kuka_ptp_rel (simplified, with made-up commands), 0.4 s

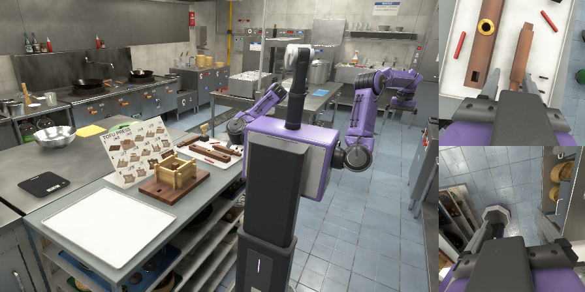R joints 153 -7 -29 77 49 -99 4, 528 -363 378, 0 0 -100, 0 -100 0, 94. L joints 123 -18 -37 108 37 -24 58, 459 490 82, 3 49 -87, 100 -4 1, 50. Torso joints 759. Base. Camera -963 -268 805, 78 46 -42, 52 -86 2

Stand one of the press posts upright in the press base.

R: PTP_REL {A1 -0.08, A2 0.03, A3 0.00, A4 -0.03, A5 -0.01, A6 0.05, A7 -0.03}
L: PTP_REL {A1 -0.68, A2 0.49, A3 0.91, A4 -1.75, A5 -2.86, A6 0.56, A7 1.01}
